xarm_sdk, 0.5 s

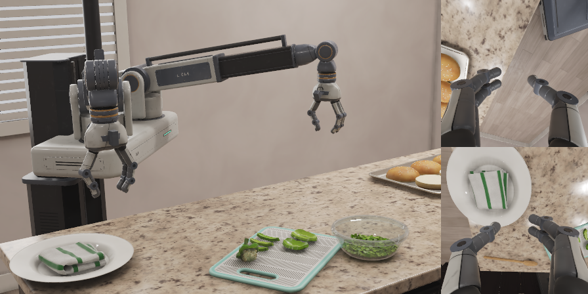R 290 -677 1095, -1 1 -100, 64 77 0, 47, tips 0 -32 146, 12 31 147, -12 31 147. L 689 132 1064, 0 0 -100, -93 38 0, 44, tips 0 31 145, 12 -30 146, -12 -30 147. Camera 858 -1912 1503, -24 94 -24, 97 24 -3
right.set_servo_cartesian([290.0, -677.2, 1094.5, 179.9, -0.8, 140.3])
right.set_gripper_position(315)
right.move_thumb(0.0, -32.5, 145.6)
right.move_index(11.5, 31.4, 146.7)
right.move_middle(-11.5, 31.4, 146.7)
left.set_servo_cartesian([689.0, 131.5, 1063.5, -180.0, 0.1, -112.3])
left.set_gripper_position(294)
left.move_thumb(0.0, 30.7, 145.1)
left.move_index(11.5, -29.7, 146.3)
left.move_middle(-11.5, -30.2, 146.5)

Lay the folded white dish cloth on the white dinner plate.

right.set_servo_cartesian([312.1, -671.7, 1105.9, 179.7, -0.7, 140.4])
right.set_gripper_position(314)
right.move_thumb(0.0, -32.8, 145.4)
right.move_index(11.5, 31.4, 145.9)
right.move_middle(-11.5, 31.5, 146.7)
left.set_servo_cartesian([688.7, 131.8, 1063.6, -180.0, 0.0, -112.2])
left.set_gripper_position(295)
left.move_thumb(0.0, 31.0, 145.2)
left.move_index(11.5, -29.8, 146.2)
left.move_middle(-11.5, -30.4, 146.5)
